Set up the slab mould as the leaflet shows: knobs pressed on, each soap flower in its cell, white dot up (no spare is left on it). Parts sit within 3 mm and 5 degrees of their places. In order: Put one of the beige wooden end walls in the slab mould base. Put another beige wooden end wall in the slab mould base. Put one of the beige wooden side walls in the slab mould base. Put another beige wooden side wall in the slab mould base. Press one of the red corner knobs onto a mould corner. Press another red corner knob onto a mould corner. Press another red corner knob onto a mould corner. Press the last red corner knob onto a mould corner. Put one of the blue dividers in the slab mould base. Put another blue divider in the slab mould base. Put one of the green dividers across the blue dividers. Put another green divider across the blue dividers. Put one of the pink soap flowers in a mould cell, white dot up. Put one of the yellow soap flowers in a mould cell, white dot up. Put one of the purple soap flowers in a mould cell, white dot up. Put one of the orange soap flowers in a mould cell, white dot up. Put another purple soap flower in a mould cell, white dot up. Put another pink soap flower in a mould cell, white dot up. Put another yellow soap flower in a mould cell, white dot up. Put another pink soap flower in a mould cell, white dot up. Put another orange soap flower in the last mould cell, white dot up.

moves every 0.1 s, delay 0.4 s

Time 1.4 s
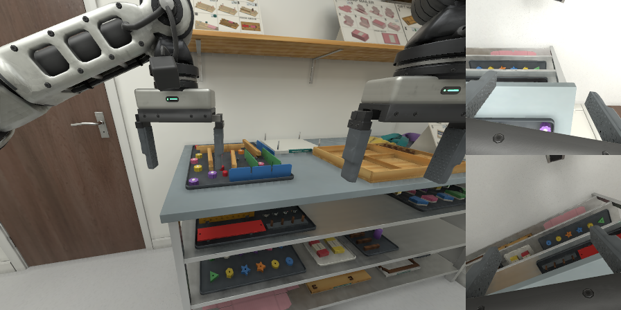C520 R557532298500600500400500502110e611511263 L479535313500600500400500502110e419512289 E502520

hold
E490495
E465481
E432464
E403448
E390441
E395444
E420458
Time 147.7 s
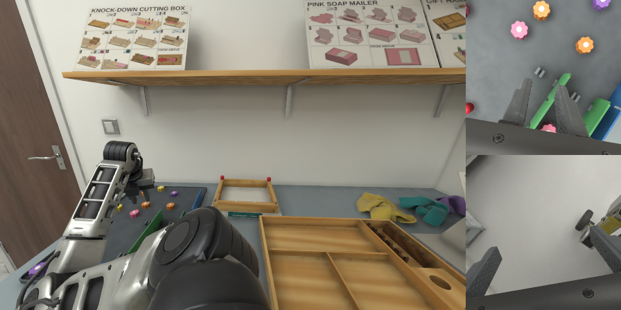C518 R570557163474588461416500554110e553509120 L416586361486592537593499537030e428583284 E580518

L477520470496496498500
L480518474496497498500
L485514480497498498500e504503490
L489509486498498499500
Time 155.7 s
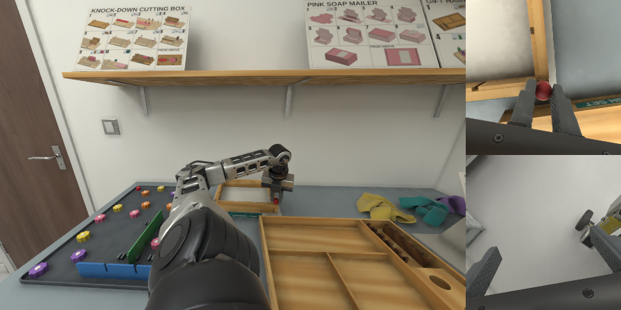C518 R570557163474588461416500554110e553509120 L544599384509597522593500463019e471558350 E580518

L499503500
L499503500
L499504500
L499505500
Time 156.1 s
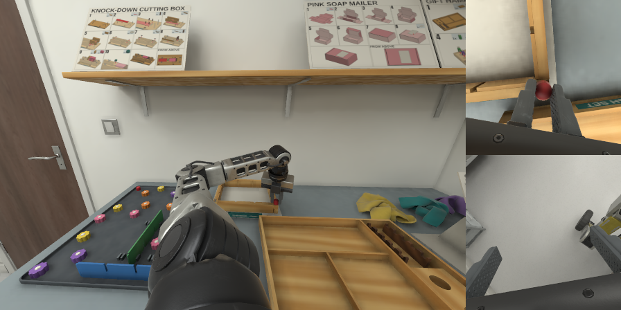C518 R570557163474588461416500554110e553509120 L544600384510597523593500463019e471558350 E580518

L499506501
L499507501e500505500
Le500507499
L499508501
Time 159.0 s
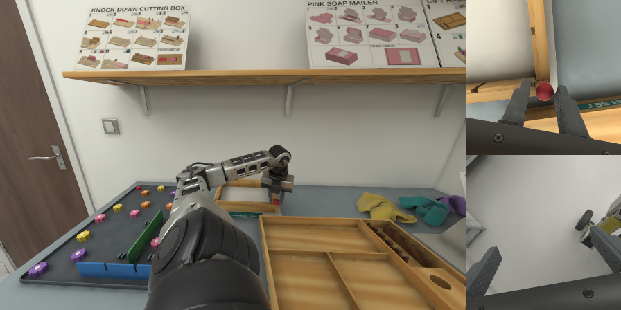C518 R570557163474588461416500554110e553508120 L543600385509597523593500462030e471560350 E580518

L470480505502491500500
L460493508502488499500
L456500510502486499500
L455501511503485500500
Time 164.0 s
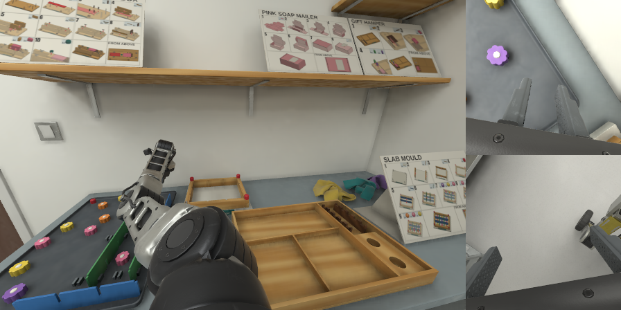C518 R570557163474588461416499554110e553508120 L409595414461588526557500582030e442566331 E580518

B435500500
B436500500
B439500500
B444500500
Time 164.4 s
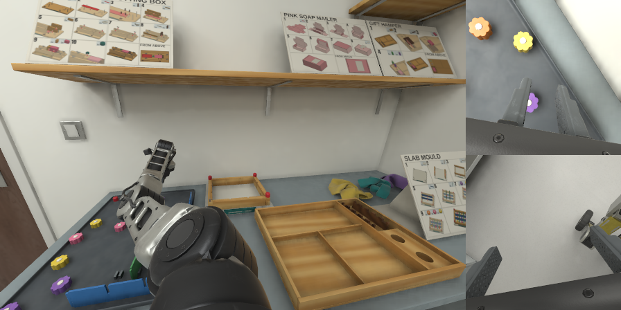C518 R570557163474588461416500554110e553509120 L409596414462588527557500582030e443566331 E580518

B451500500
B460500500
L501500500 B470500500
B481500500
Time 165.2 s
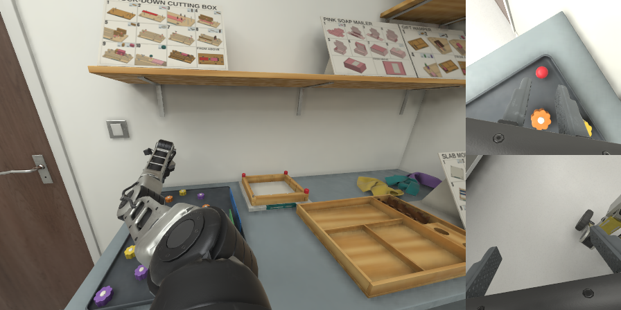C518 R571557163475588461416500554110e554509120 L409596414462589527557500582030e444566331 E580518

hold
hold
hold
L498508502500499499496
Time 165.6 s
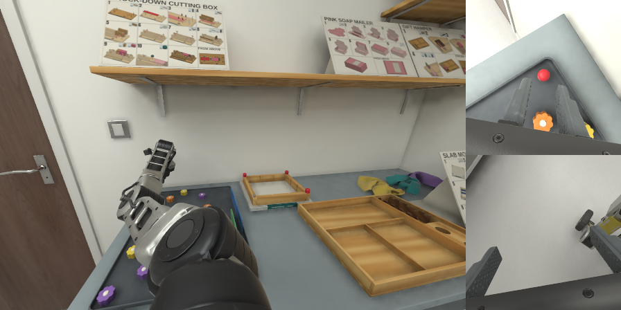C518 R570557163474588461416500554110e553509119 L409596414462588527557500582030e443566331 E580518

L495517505499497499500
L493522506499496499500
L493522507499496499500
L494519506499497499500
L496514504500498499500
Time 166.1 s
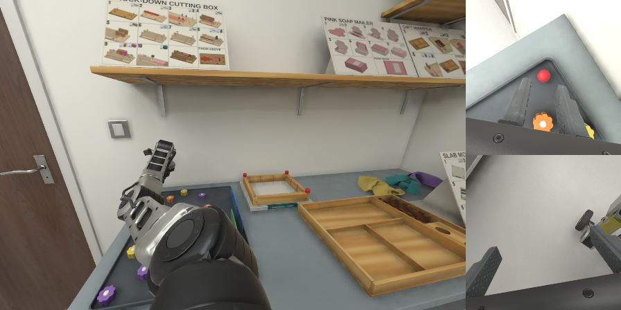C518 R570557163474588461416500554110e553509120 L408599415462589525555500583026e444566332 E580518

L498508502
hold
hold
hold
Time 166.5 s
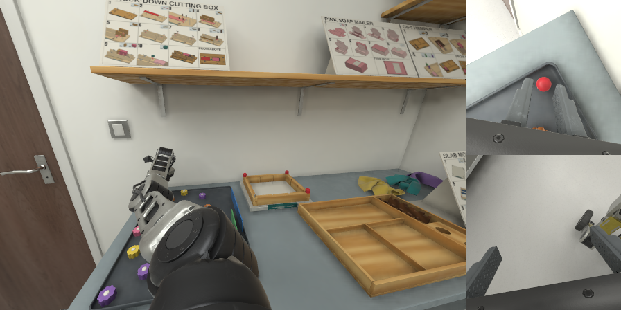C518 R570557163474588461416500554110e553509119 L406607417462590522551500586026e448564336 E580518

L499505501
L498510501
L499512501
L499510501
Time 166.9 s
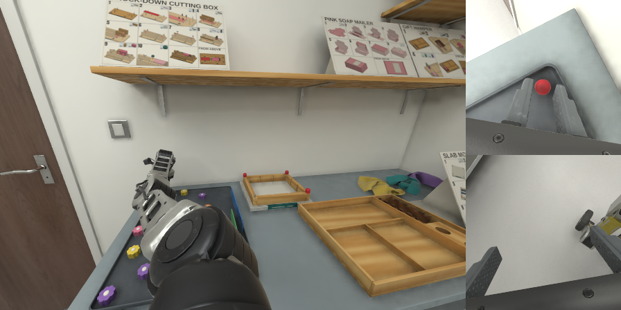C518 R570557163474588461416500554110e553509119 L405608417462590523551500586026e448564336 E580518

L499506501
hold
hold
hold
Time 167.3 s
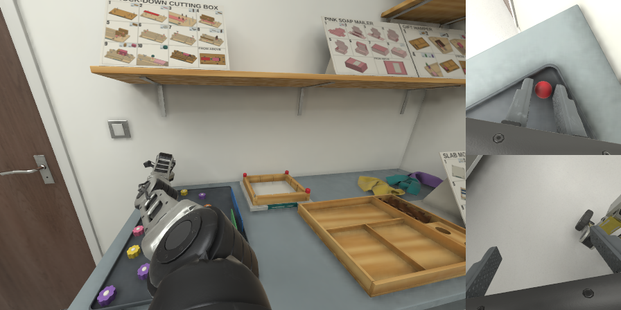C518 R570557163474588461416500554110e553509119 L405613418462590522551500586026e450565337 E580518

L500500500500500500474
hold
hold
hold
hold
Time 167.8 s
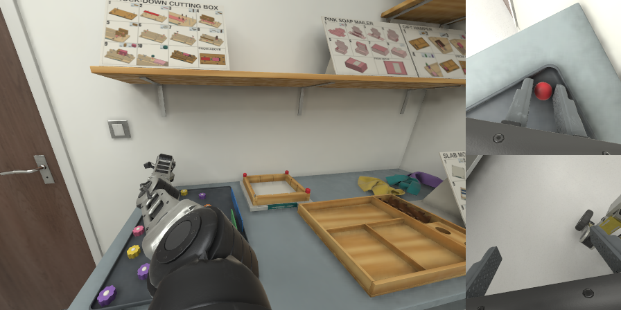C518 R570557163474588461416500554110e553509119 L405613418462590523551500586020e450565338 E580518

hold
L502489499
L504477497500501500500
L505466496500502501500e490499492
L509462495500503501500e491498493
L520465496500505501500
L530474496500508500500
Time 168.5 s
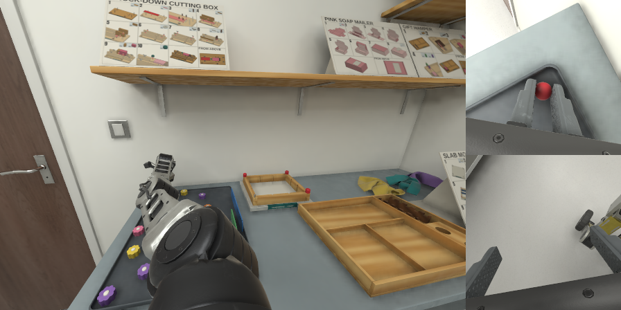C518 R570557163474588461416500554110e553508119 L405610418462590523551500586020e448564336 E580518

L540485497500511500500
L545493497500513499500
L547497498499513499500
L547498499499513499500
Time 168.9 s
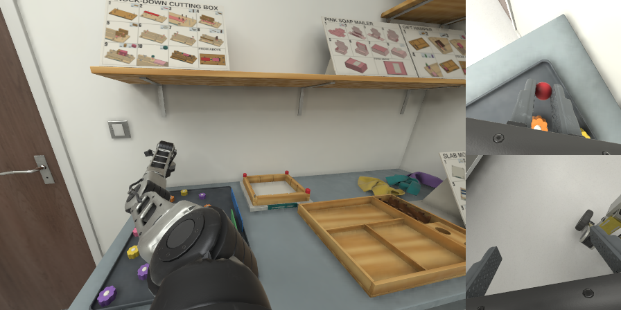C518 R570557163475588461416500554110e553509120 L412595416463589526557500582020e444565333 E580518

L547498498499513499500e506510501
L548498497499513499500
L548497498500513499500
L547497498500513499500
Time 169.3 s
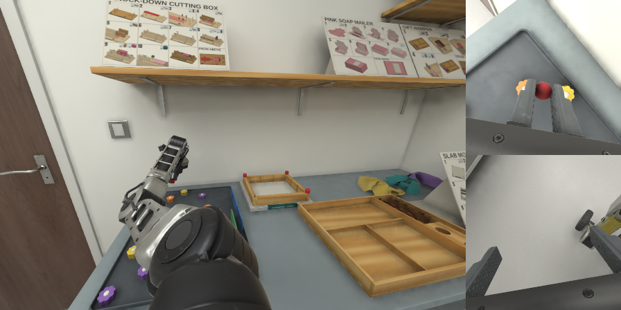C518 R570557163474588461416500554110e553509120 L431591415468589532571500570020e444570330 E580518

L547498497499513499500
L547497497499513500500
L547496496500513500500
L546497494500514499500
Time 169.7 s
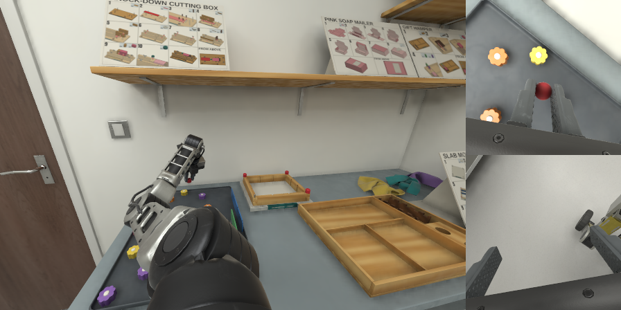C518 R570557163474588461416500554110e553509119 L452590414476589538583500555020e446573331 E580518

L545497490499514499500
L545498487499515500500
L545498486500516500500
L545498485500516500500
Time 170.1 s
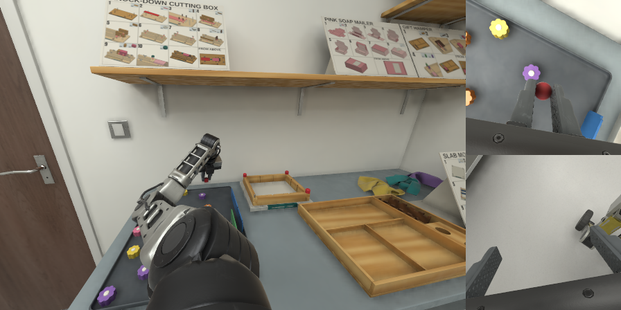C518 R570557163475588461416500554110e553509119 L473589412483590541593500537020e450573334 E580518

L544498484500515500500
L544498484500515499500
L544499485499516499500
L543501485499515500500
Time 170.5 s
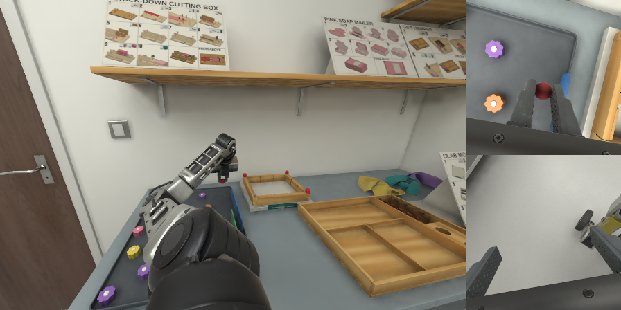C518 R570557163475588461416500554110e553509119 L495588406494590544599500512020e453572337 E580518

L536509489500511500500
L527517493500506499500
L518519496
L511515498500501500500
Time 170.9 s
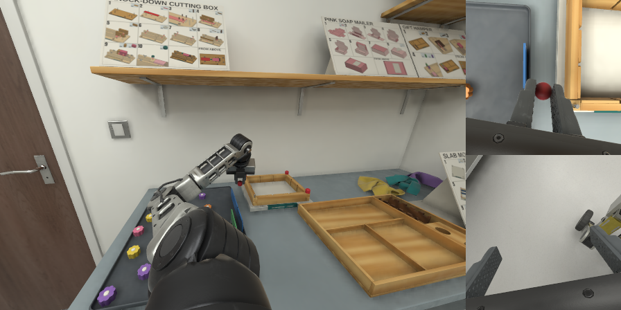C518 R570557163475588461416500554110e553509119 L512587400504590544600500492020e458570341 E580518

L505508500
hold
L500500500
hold
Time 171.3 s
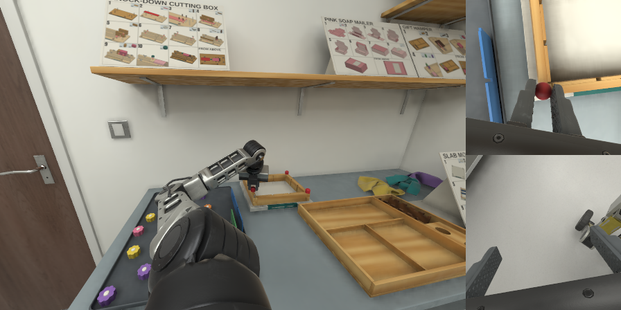C518 R570557163474588461416500554110e553509119 L523594397507590543599500483020e459570342 E580518

hold
L500502499
L499503499
L499504499
L500504500
L500504500
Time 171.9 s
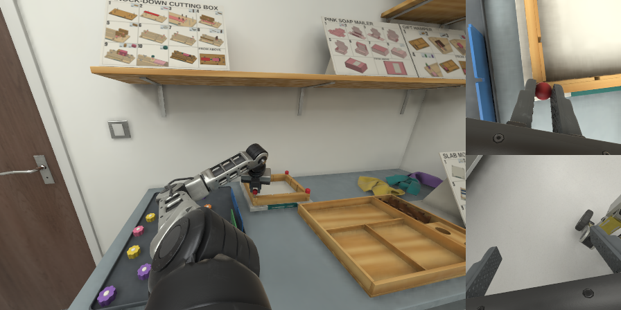C518 R570557163474588461416500554110e553509119 L524595397507590543599500483020e460570342 E580518

L500503500
L500503499
L500503499
L500503499
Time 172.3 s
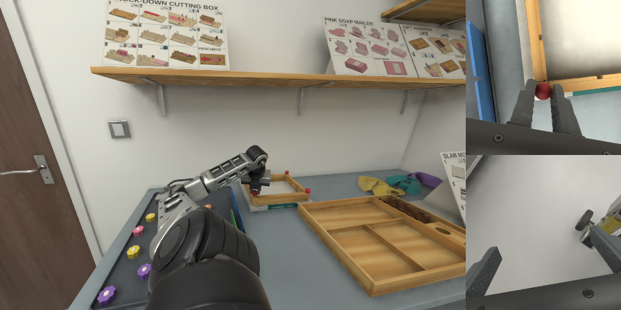C518 R570557163474588461416500554110e553509119 L524597397507590543599500483020e459571341 E580518

L499503499
L499503499
L499503499
L500503499
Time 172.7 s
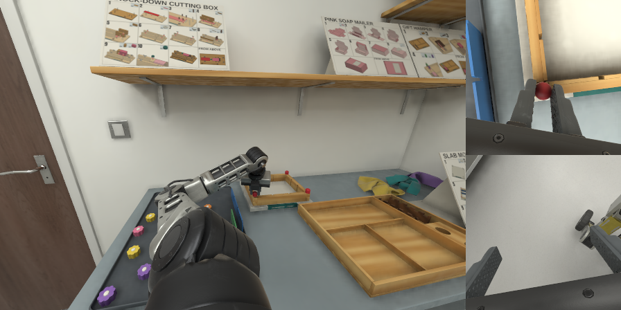C518 R570557163474588461416500554110e553509119 L524598397507590544599500483020e459571341 E580518

L500503499
L499503499
L499504499
L499505499
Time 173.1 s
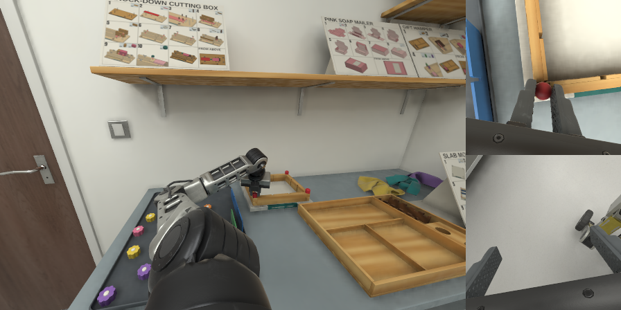C518 R570557163474588461416500554110e553509119 L524599397507590544599500483020e459571341 E580518

L499506499
L499507499
L499508498
hold
hold
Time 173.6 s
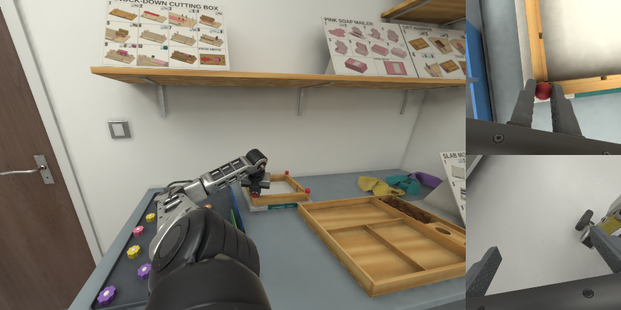C518 R570557163475588461416500554110e553509120 L524599398508589544599500483020e459571341 E580518

L499506498
L499505498
L499503498
L500502499
L500501499
L499500499
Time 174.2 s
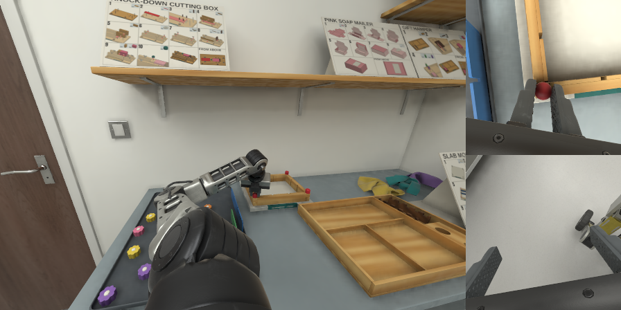C518 R570557163474588461416500554110e553509120 L524599397508589545599500483020e458571341 E580518

hold
L499499498
hold
hold
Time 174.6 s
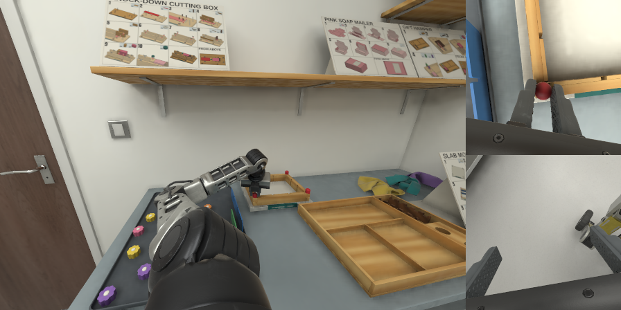C518 R570557163474588461416500554110e553509119 L524599397508590544599500483020e458571341 E580518

hold
L499499499499500500515
L499499499499500500510
L500499499
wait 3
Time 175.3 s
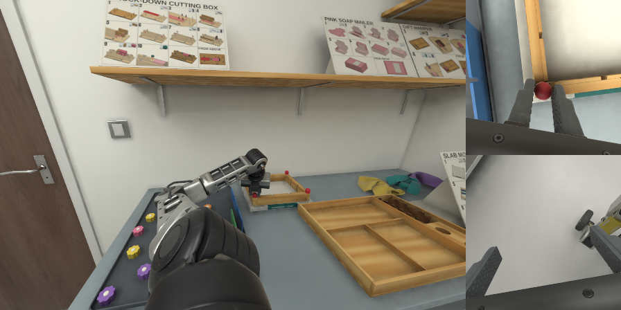C518 R570557163475588461416500554110e553509119 L523599397508590543599500483031e458571341 E580518

L500489499499499500500
L499479497498497501500
L490479494495493501500
L480486492491489501490
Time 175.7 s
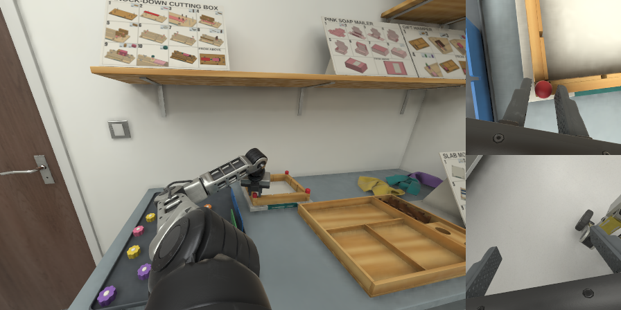C518 R570557163474588461416500554110e553509119 L523599397508590543599500483030e459571341 E580518

L472497491489487501500e495500498
L469505492489487500500
L470507492490487500500
L475506493491489500500
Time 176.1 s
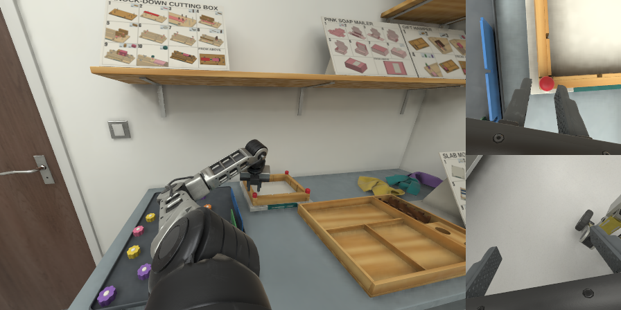C518 R570557163474588461416500554110e553509119 L518591394502594534600500496020e460570342 E580518

L481506495493491500500
L486504496495494500500
L492502498498497500500
L498501499499499500500
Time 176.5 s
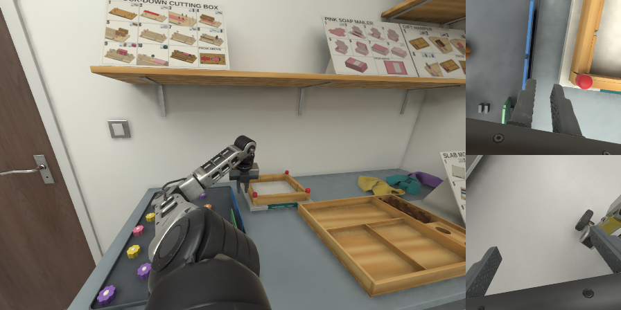C518 R570557163474588461416500554110e553508120 L506593391497598520599500514020e457572339 E580518

L500500500
hold
hold
hold
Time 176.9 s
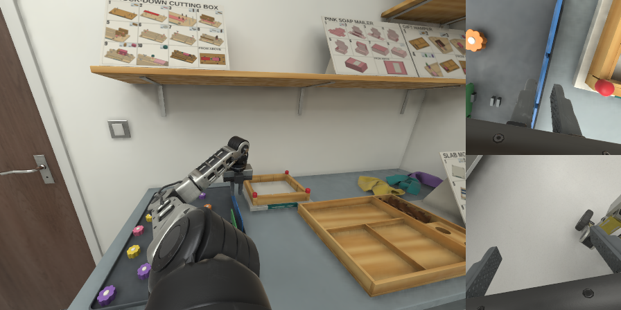C518 R570557163475588461416500554110e553508120 L503594390497598517598500518020e456573338 E580518

L500510501
L500521501
L499527501
L500528501
L500524500
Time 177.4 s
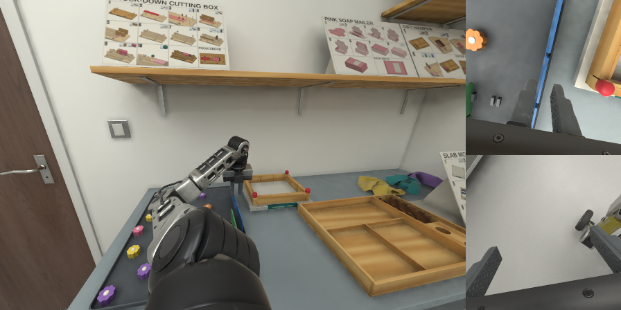C518 R570557163474588461416500554110e553508120 L503597390497599517598500518020e456573338 E580518

L500517500
L500508500
L500503500
hold
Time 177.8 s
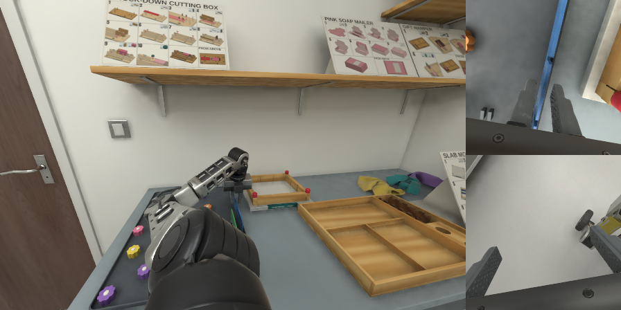C518 R570557163474588461416500554110e553508119 L503608390497599517598500518020e454577335 E580518

hold
L500499500500500500480
hold
hold
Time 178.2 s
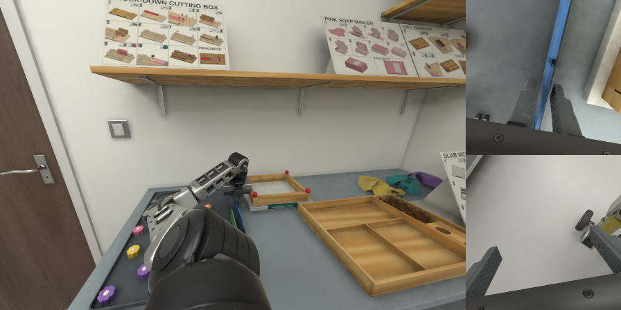C518 R570557163474588461416500554110e553508120 L503609390497599517598500518020e454577335 E580518

L500500500
hold
hold
L500490500
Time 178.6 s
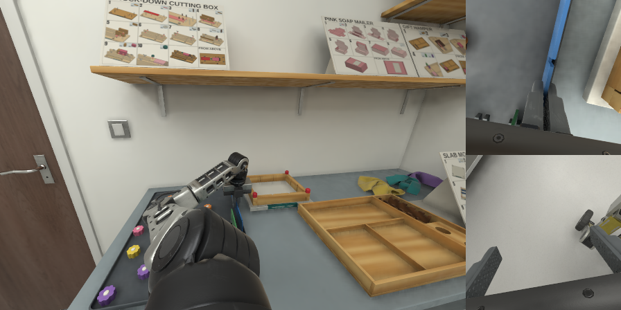C518 R570557163474588461416500554110e553508119 L503609390497599517598500518003e454577335 E580518

L500479500
L500469500
L500464500
L500465500
L500469500e502483508
L500476500e498480506
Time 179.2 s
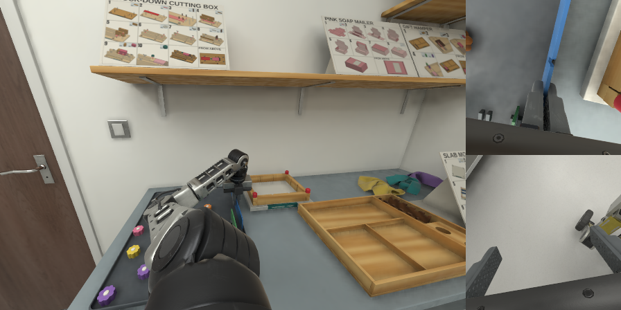C518 R570557163474588461416500554110e553508119 L503603390497599517598500518003e455575336 E580518

L500483500e497483504
L500491500e498491502
hold
hold
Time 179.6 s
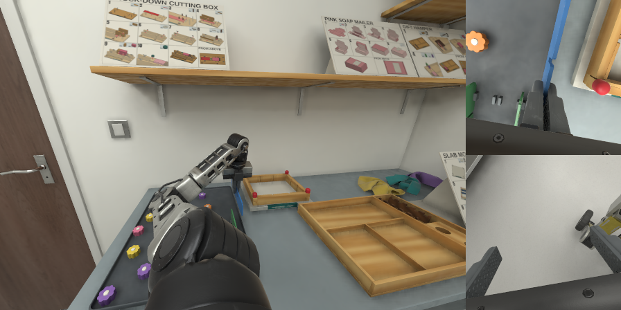C518 R570557163475588461416500554110e553508119 L503589390497599517598500518003e456569340 E580518

hold
B504500500
B513500500
B526500500
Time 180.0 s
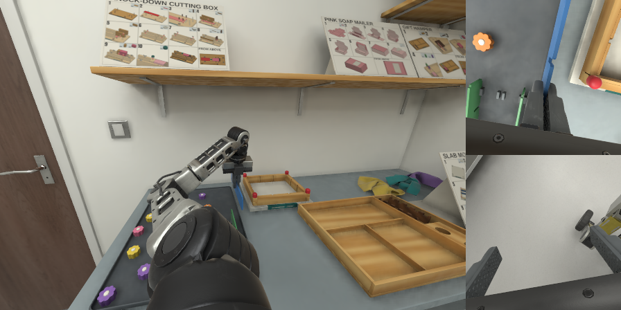C518 R570557163474588461416500554110e553509119 L503586390497599517598500518003e455566341 E580518

B538500500
L502500501 B549500500
B556500500
B561500500
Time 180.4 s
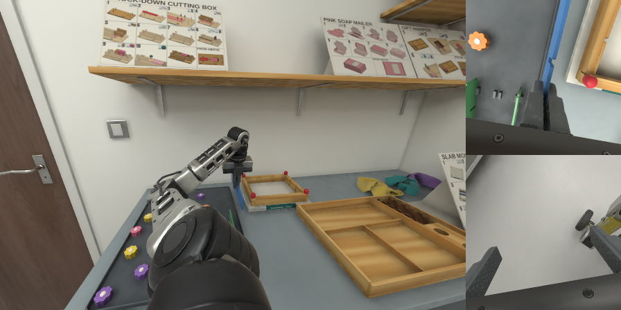C518 R571557163475588461416500554110e554509120 L503586390497599517598500518003e456566341 E580518

B562500500
B560500500
B554500500
B547500499
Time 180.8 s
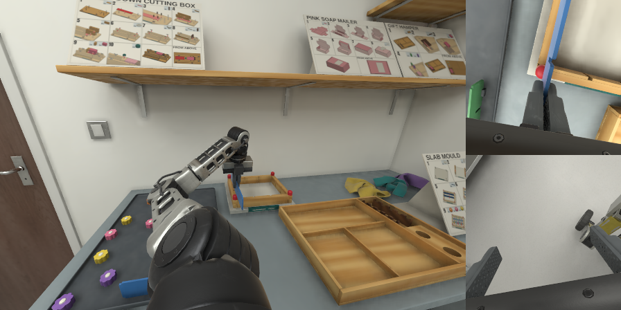C518 R570557163475588461416500554110e553509119 L503586390497599517598500518003e456566341 E580518

B536500499
B524500500
B511500501
hold
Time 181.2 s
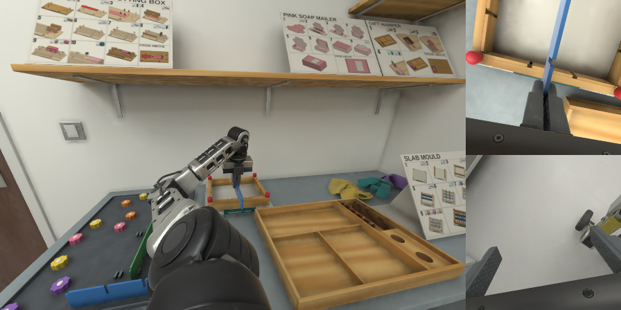C518 R570557163474588461416499554110e551509119 L502586390497599517598500518003e453566340 E580518

hold
hold
hold
hold
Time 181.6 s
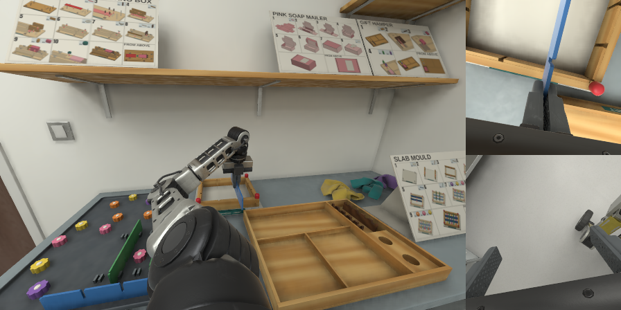C518 R570557163474588461416499554110e553509119 L502586390497599517598500518003e455566341 E580518

hold
L499500503500504500500
L498500506500509500500
L497500509500512500500
L497500511500515500500
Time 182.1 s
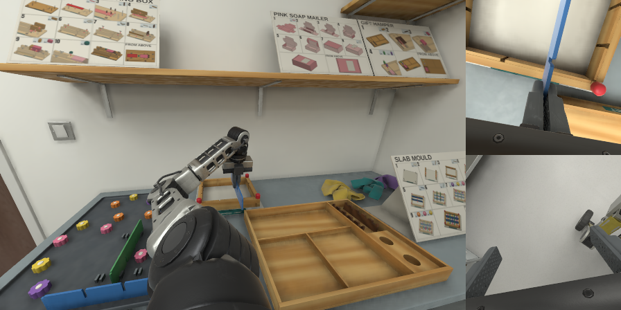C518 R570557163475588461416500554110e553509119 L503586390497599517598500518003e455566341 E580518

L497500512500516500500
L496500512501517500500
L496500512501517500500
L496500512500517500500
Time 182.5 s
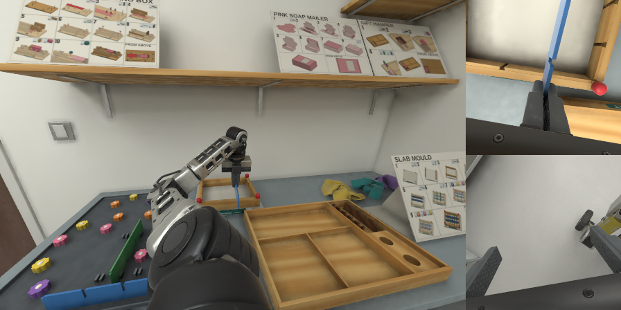C518 R570557163474588461416500554110e553509119 L502586393499599517600500503003e455566341 E580518

L497500512500517500500
L497500512500517500500
L497500512500517500500
L497500512501517500500e507501504
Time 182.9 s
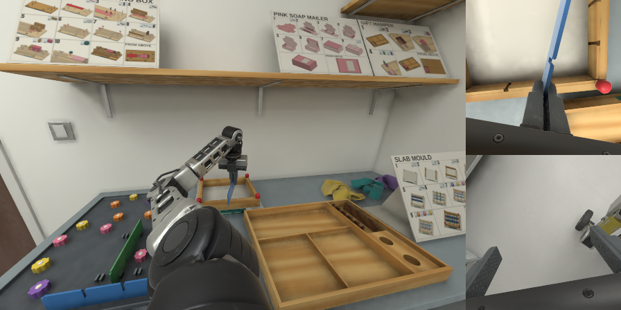C518 R570557163474588461416500554110e553509119 L500586399504599517597500478003e455564341 E580518

L496500512501517500500e507502503
L496500511500516500500
L496500511500516500500
L496500512500517500500
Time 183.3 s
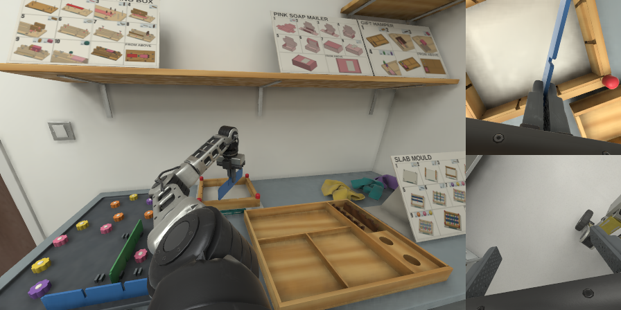C518 R570557163474588461416500554110e553509119 L498586404508599515588500453003e457563343 E580518

L496500512500517500500
L496500512501517500500e511498506
L496500512501517500500
L497500511500517500500
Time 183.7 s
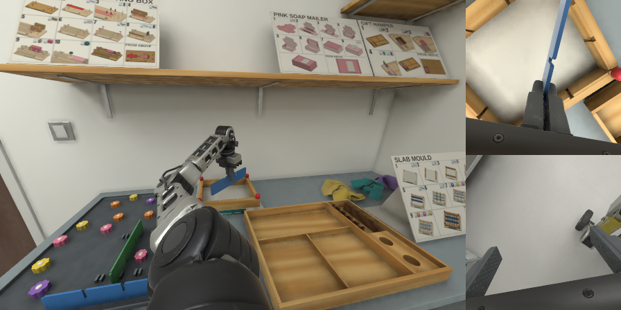C518 R570557163474588461416500554110e553509119 L496587410512599512571500430003e460562344 E580518

L496500511500517501500
L496500511501517500500
L496501512501517500500e514492507
L496503512500516500500e517491507
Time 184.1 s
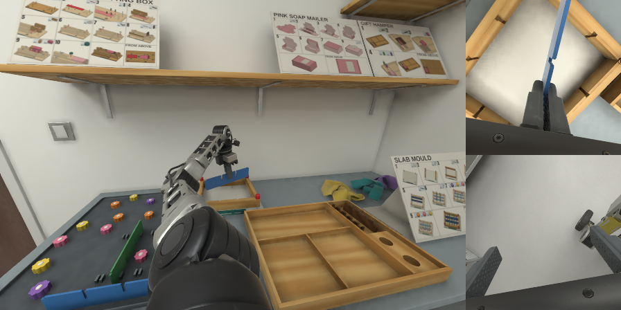C518 R570558163475588461416500554110e553509119 L495587414515598509554500416003e464559347 E580518

L496508511500514500500
L496514510500512501500
L497517507500508501500
L498515505501503500500
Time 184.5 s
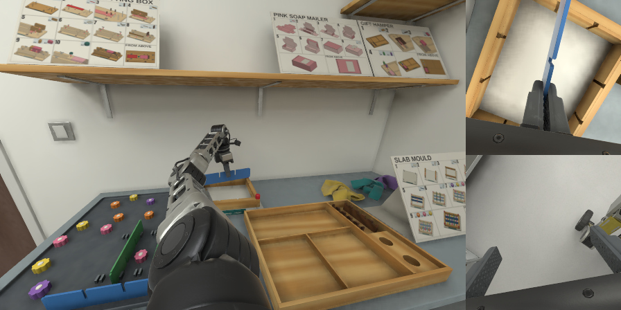C518 R570557163474588461416500554110e553509119 L493587420517598504527500404003e470555350 E580518

L498509502
hold
L500500500
hold
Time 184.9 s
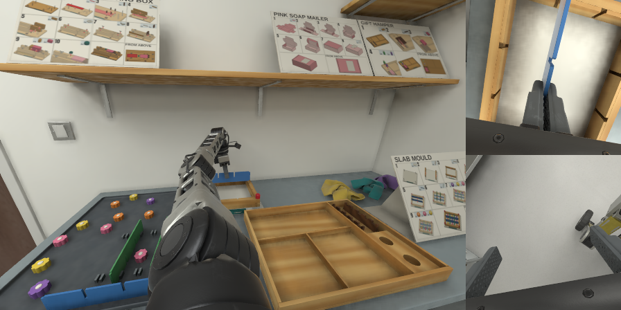C518 R570557163474588461416500554110e553509119 L491594423517599503515500401003e474552351 E580518

L500500500500501500500
L500500501
hold
L501501501
